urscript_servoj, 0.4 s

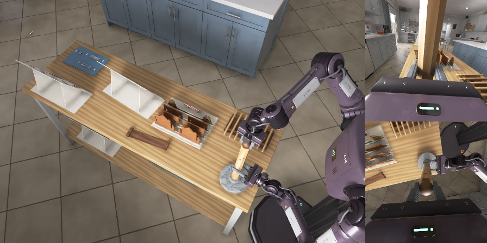R joints 138 4 -124 87 -65 49 -77, 493 -9 1296, 2 -1 -100, -91 41 -2, 34. L joints 15 27 -77 95 53 -6 26, 502 -12 1042, 94 -35 0, -35 -94 0, 38. Torso joints 902. Base. Camera 599 615 2375, 16 -52 -84, -96 -26 -2
servoj([2.4151, 0.0687, -2.1564, 1.5137, -1.1330, 0.8484, -1.3408]) # right
rq_move(175) # right
servoj([0.2587, 0.4659, -1.3499, 1.6612, 0.9196, -0.1052, 0.4554]) # left
rq_move(167) # left
set_torso([0.902])
set_base([0.000, 0.000, 0.0000])

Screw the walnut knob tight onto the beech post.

servoj([2.3923, 0.0708, -2.1298, 1.4969, -1.1771, 0.8331, -1.1968]) # right
rq_move(189) # right
servoj([0.2575, 0.4670, -1.3519, 1.6535, 0.9154, -0.1084, 0.4559]) # left
rq_move(191) # left
